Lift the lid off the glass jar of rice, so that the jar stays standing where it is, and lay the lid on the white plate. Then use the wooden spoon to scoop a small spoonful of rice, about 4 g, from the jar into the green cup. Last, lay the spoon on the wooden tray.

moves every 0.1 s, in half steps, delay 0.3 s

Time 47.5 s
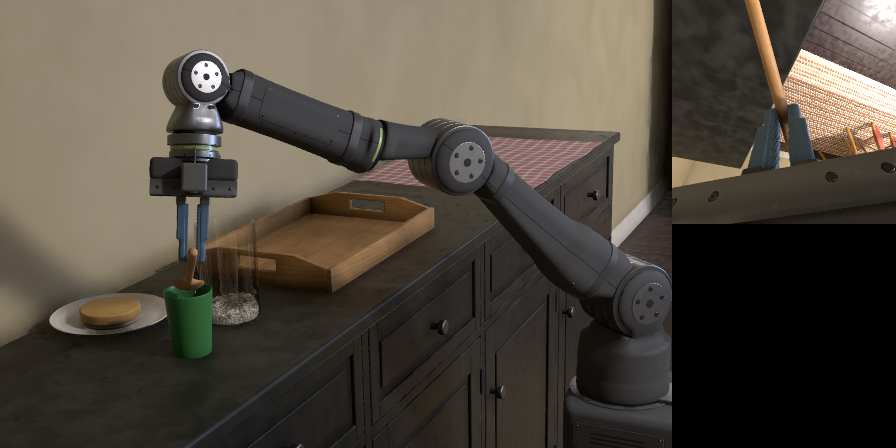C515 R446598576494595468599510513011

R488446563459500492500
R487462559465498492500
R491468549470500495500
R494478541477500496500
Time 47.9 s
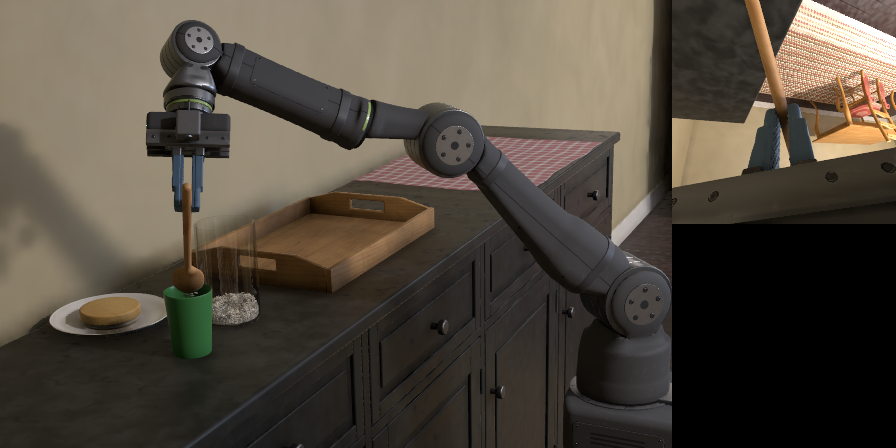C515 R444584588499579439599509510011

R498486521487500498500
R497496508496500498500
hold
hold
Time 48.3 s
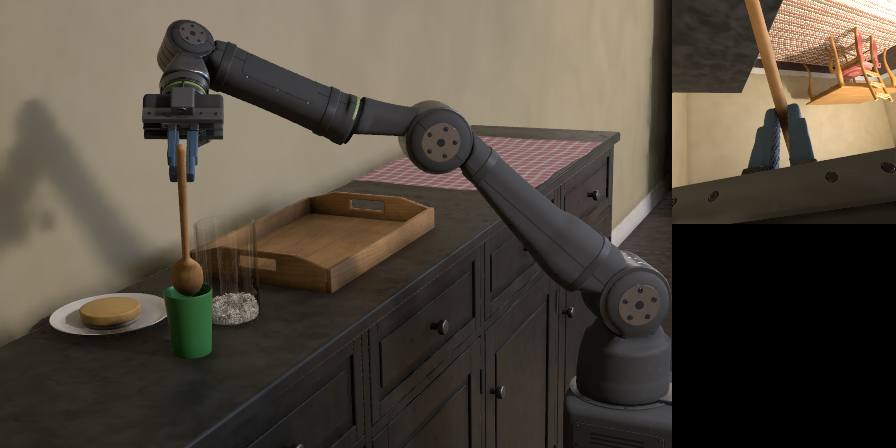C515 R442577599503564423599506509011

R502488484508500512500
R504480469519502523500
R510476469533508527500
R510486490543514523500
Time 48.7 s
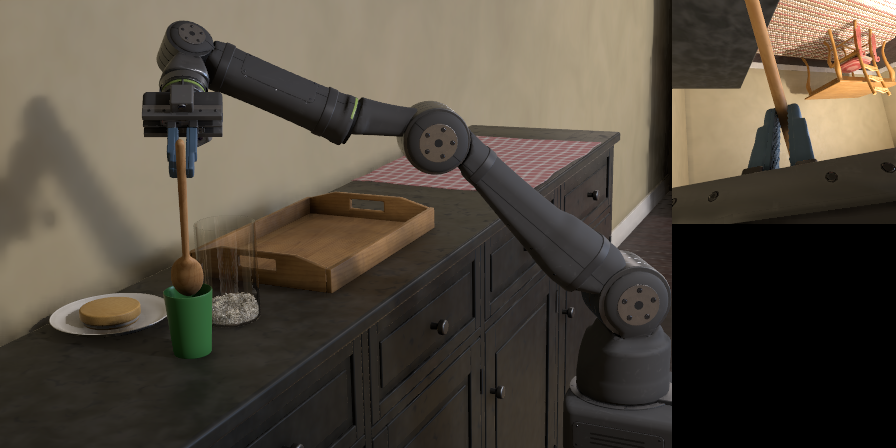C515 R442577600503562422599506509011

R509496516552520514500
R511512547555522506500
R518526584548522493500
R527530614539522483500
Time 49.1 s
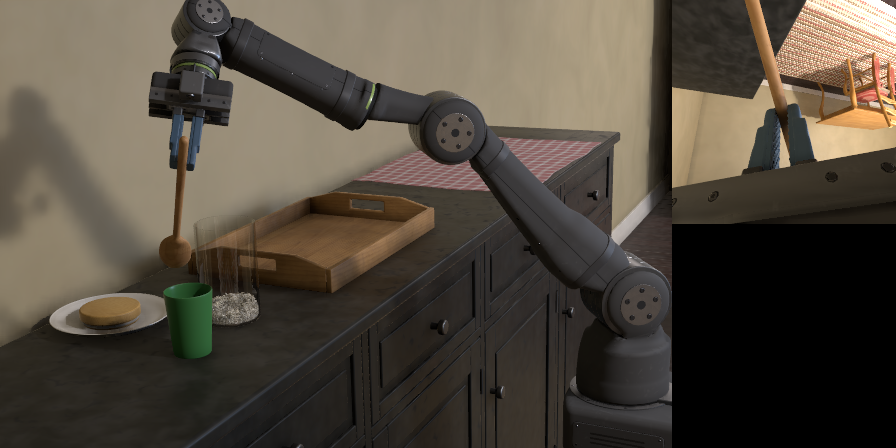C515 R443573595489577437598520507011

R528534630529520478500
R531540630525518480500
R531536635519518485500
R531534635516516491500
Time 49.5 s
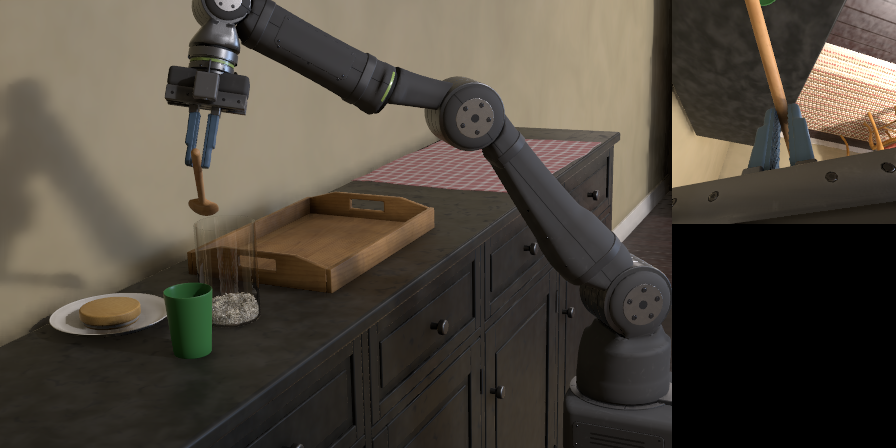C515 R447577611484593468599516498011

R528532633514516495500
R527534631514516495500
R525538630514516495500
R525542632514516495500
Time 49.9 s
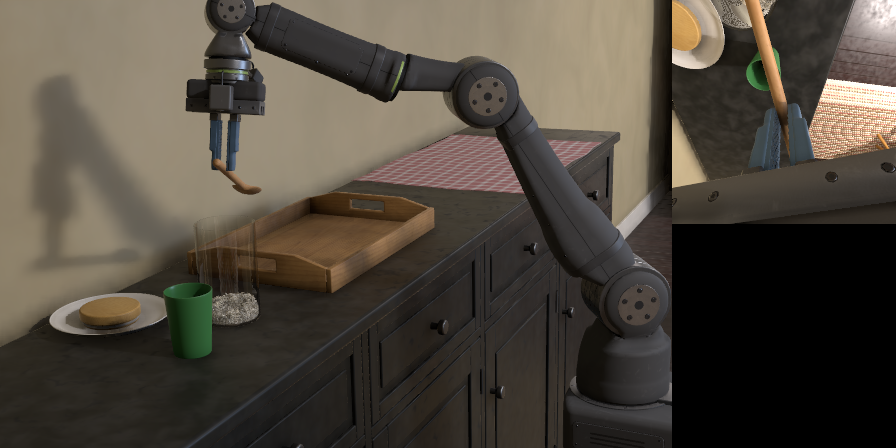C515 R453584639491598483599507487011

R523542630511516495500
R524548628510514493500
R523554621510514493500
R524558622510514496500
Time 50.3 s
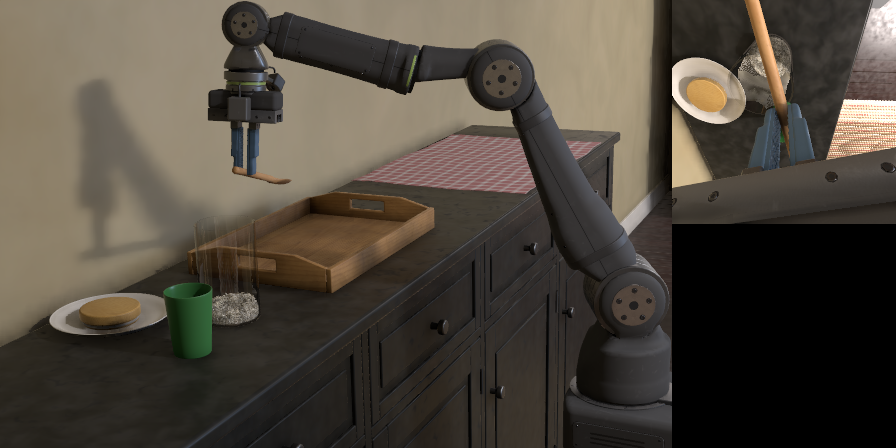C515 R458591662493599492597505478011

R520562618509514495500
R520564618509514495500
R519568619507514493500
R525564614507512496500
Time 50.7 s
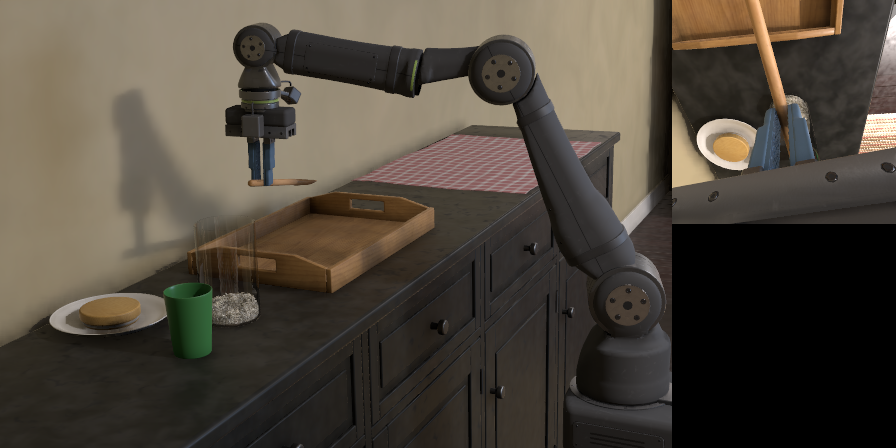C515 R463603692497600500594503467011

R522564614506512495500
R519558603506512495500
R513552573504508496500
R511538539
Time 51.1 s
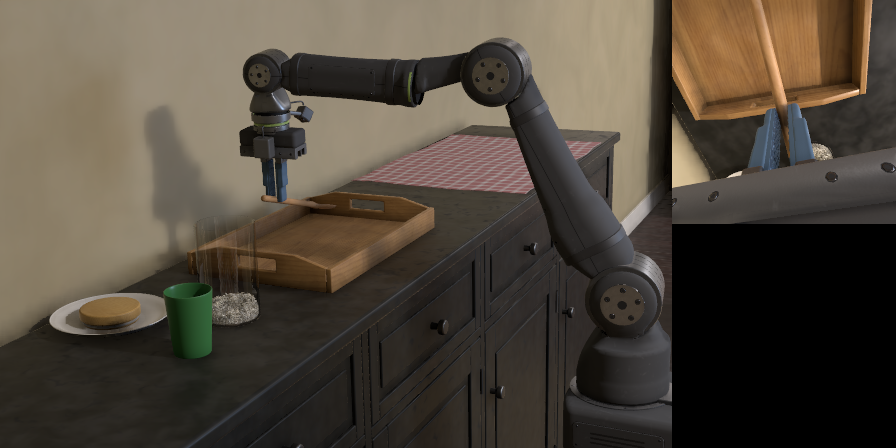C515 R468617716501600505591501458011

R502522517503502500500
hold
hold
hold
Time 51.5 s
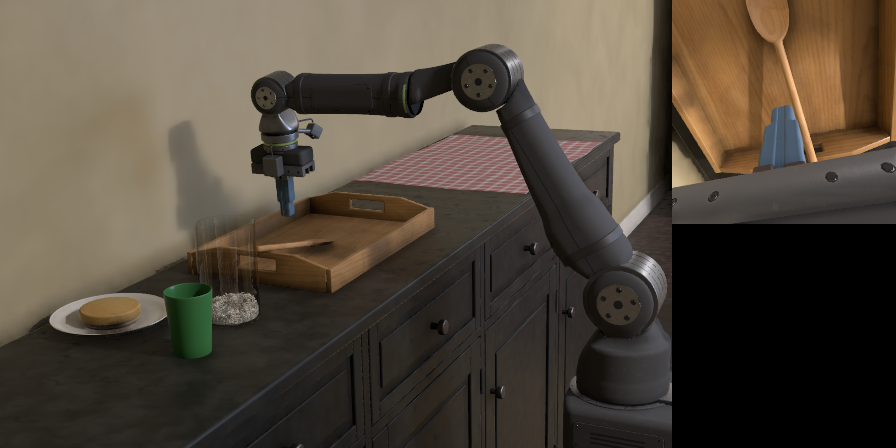C515 R471627732504600507588500453000

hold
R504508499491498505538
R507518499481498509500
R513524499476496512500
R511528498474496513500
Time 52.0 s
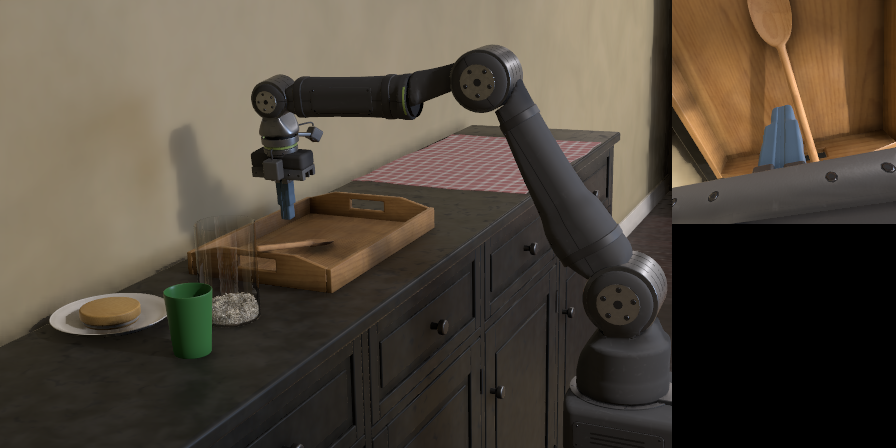C515 R471629733504600508588500452000

R511528498476496512500
R509530497478496512500
R506530495484498509500
R503528494
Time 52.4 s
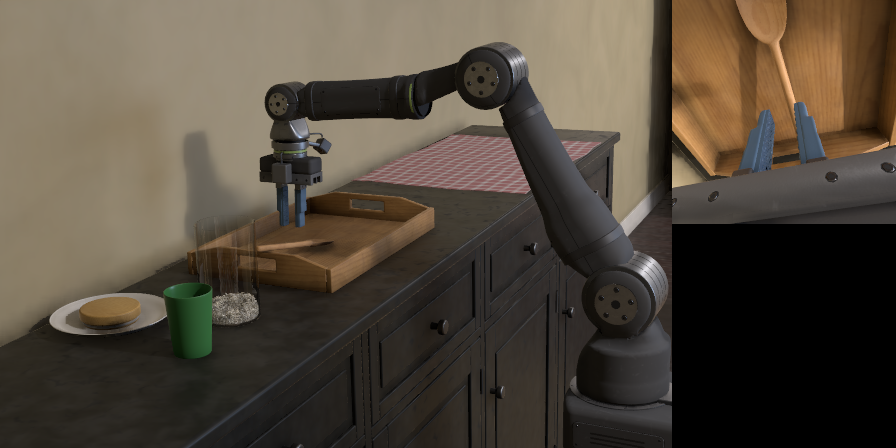C515 R473633733496600493589500454034

R497528494497500500500
R499524496
R499516496
hold
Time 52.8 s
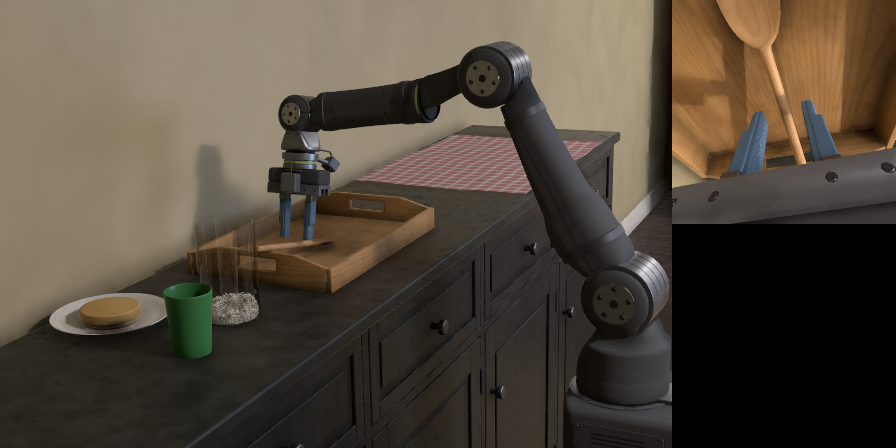C515 R474640732490598482590501456038

R500500500
R501498501500500500462
hold
R500500500
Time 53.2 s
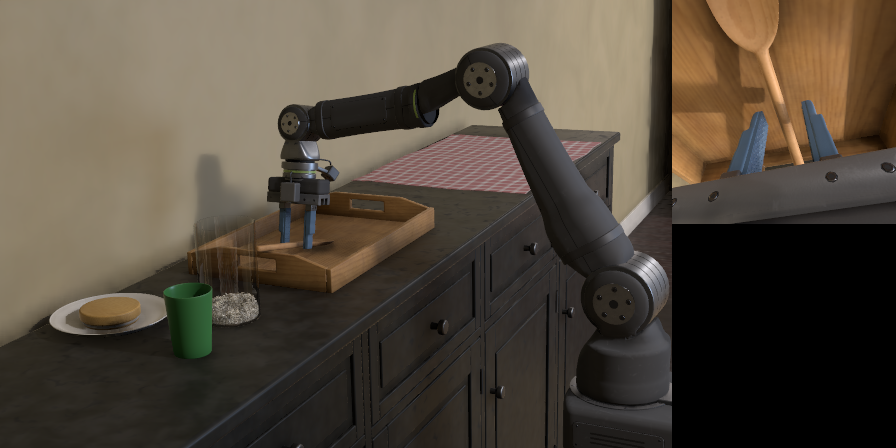C515 R474643731491598481590500456038

hold
hold
hold
hold
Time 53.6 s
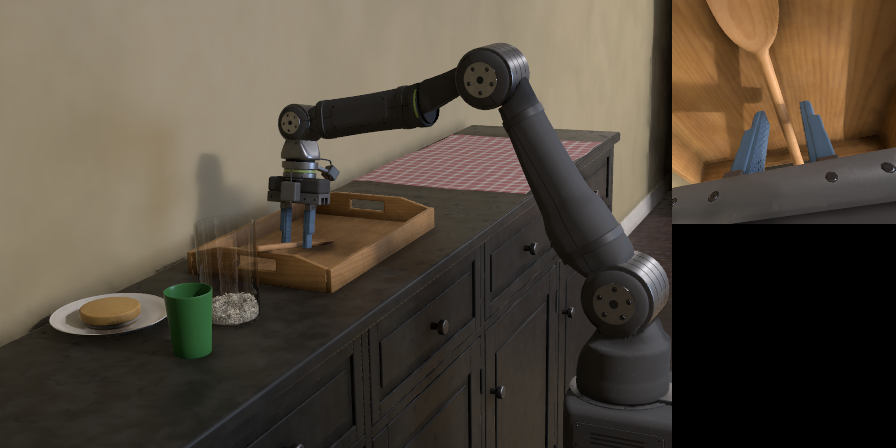C515 R474643731491598481590500456023

hold
R507490516
R514480533
R526486555503500500500
R536498568504498499500
R537512575509500495500
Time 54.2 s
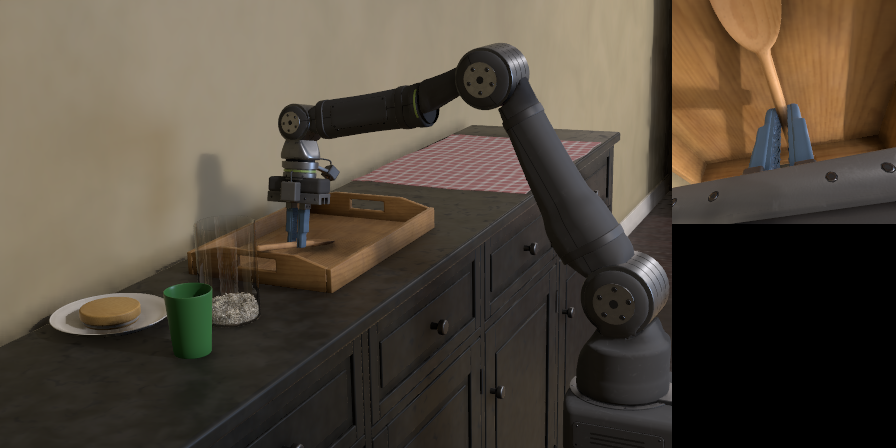C515 R474642732491598481590500456010

R532520566514500492500
R525532553520500489500
R519536537523500489500
R508534520519500491500
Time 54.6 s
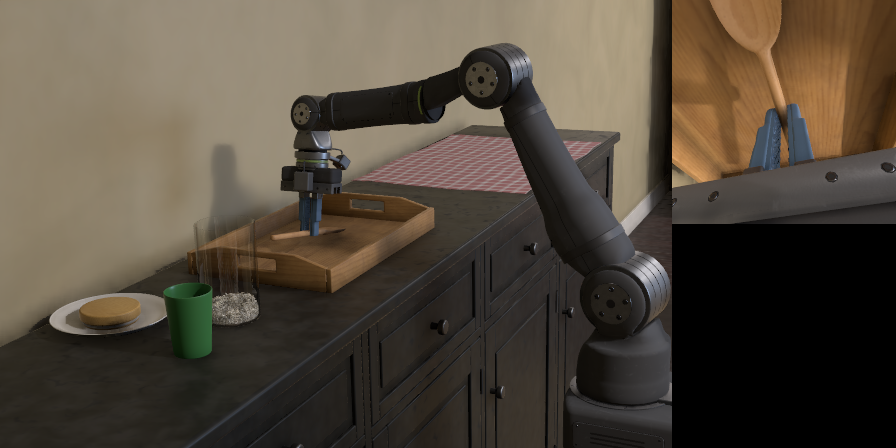C515 R481641745492598484590500456010

R504522507510500496530
R501512501504500499500
hold
R499502499
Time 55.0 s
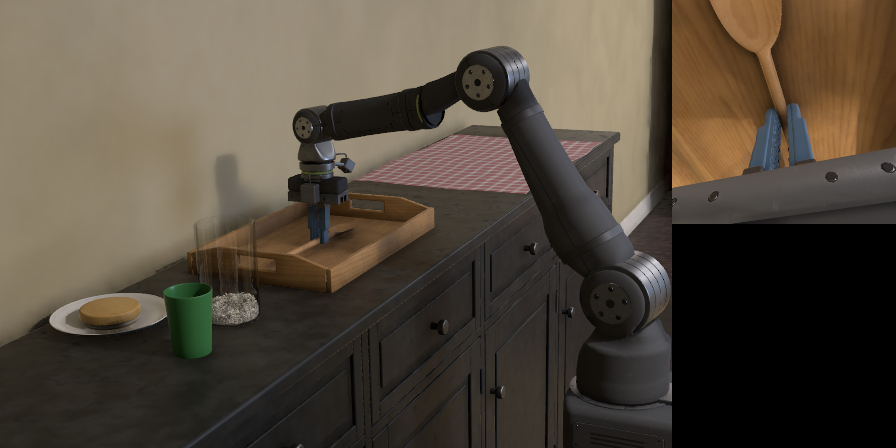C515 R485648754499600498590500456010

hold
hold
hold
hold
